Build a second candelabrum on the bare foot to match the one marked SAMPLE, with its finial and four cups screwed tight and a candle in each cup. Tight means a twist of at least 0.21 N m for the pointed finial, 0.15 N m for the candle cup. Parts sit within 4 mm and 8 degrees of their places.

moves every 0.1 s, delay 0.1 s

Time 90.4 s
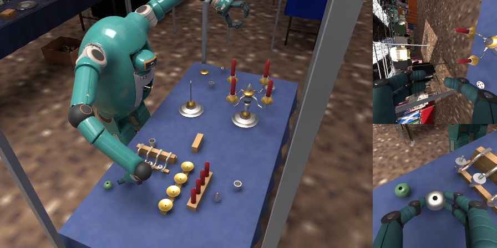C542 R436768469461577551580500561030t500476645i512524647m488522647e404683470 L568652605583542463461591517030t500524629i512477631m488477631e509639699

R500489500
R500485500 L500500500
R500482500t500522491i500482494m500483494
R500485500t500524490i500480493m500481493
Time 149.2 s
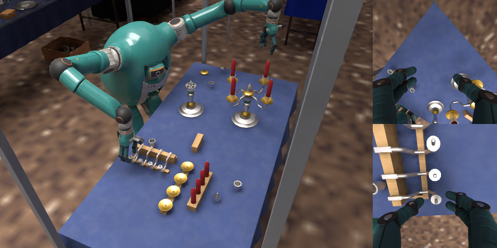C542 R436761495500600500461500408042t500470645i512529647m488529647e377664520 L609706638500600500530500404072t500545645i512456646m488456646e562668692

hold
hold
R500500500t500504500i500496500m500496500
Rt500505500i500495500m500495500
Ri500495500m500495500
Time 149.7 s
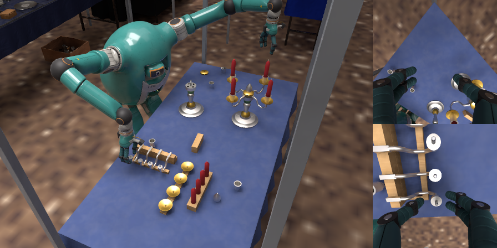C542 R436762495500600500461500408041t500471645i512528647m488528647e378664520 L609706638500600500530500404072t500545645i512456646m488456646e562668692

Rt500505500i500495500m500495500
Rt500504500i500495500m500495500
Rt500504500i500495500m500495500
Rt500504500i500495500m500495500
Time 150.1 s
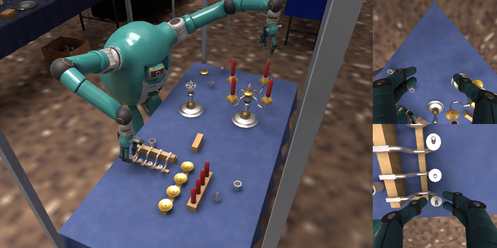C542 R436762495500600500461500408028t500477645i512522647m488522647e378664520 L609706638500600500530500404072t500545645i512456646m488456646e562668692

Rt500504500i500495500m500495500
Rt500504500i500495500m500495500
Rt500504500i500495500m500495500
Rt500504500i500495500m500498500
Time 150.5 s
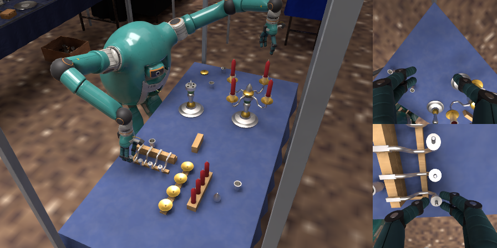C542 R436762495500600500461500408018t500481645i512517647m488517647e378664520 L609706638500600500530500404072t500545645i512456646m488456646e562668692

Rt500504501i500500499m500500499
Rt500504498i500496498m500495498
Rt500513494i500488495m500487495
Rt500521488i500481492m500480492
Rt500523488i500480492m500480492
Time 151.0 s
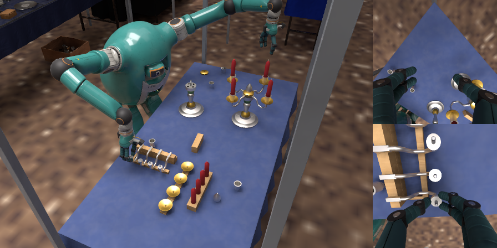C542 R436762495500600500461500408012t500485645i512514646m488514646e378664520 L609706638500600500530500404072t500545645i512456646m488456646e562668692

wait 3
R500499500
R501497500
R501494500
R501491500
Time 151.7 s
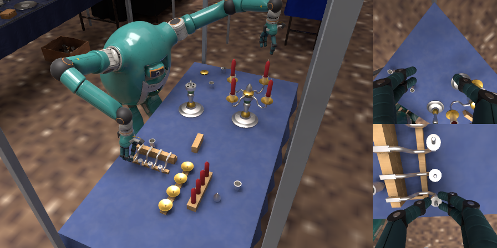C542 R436762495500600500461500408011t500485645i512513646m488514646e378664520 L609706638500600500530500404072t500545645i512456646m488456646e562668692

R500488500
R500486500
R500485500
R500485501
